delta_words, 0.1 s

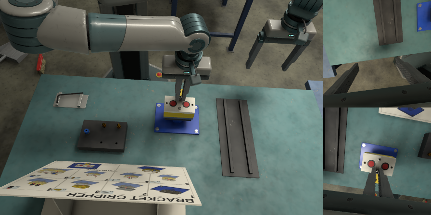R 83 631 420, 0 100 0, -100 0 2, 8. L 375 591 525, 0 100 0, -100 0 5, 112. Base. Camera 756, 3 86 51, 100 -3 0

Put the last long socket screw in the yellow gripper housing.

R down 4 close 8 L right 0 tipaway 0 B500500500
